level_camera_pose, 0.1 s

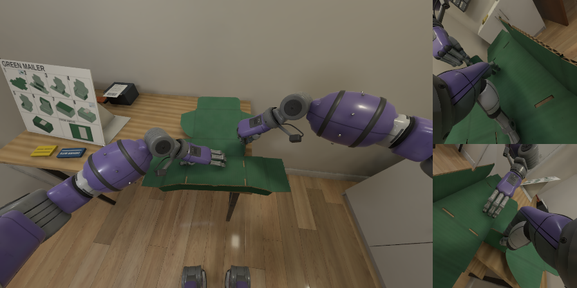R 110 434 349, 1 97 23, -100 1 1, 0, tips 15 41 124, 17 52 126, 7 45 63, -10 42 57. L -54 508 291, 2 97 26, -100 2 0, 96, tips 15 37 106, 24 -130 107, 4 -130 108, -13 -131 104. Base. Head 0 52. Camera 1305, 0 79 62, 100 0 0
R528608337501597523400501501000t500500500i500500500m500500500r500500500 L487627323502597526400502500096t500500500i500500500m500500500r500500500 B500500500 E500500

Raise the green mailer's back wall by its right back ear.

R527609332504595530400503504000t507540475i510458471r500501499 L486629323500597526400500499096t502497503i497509506
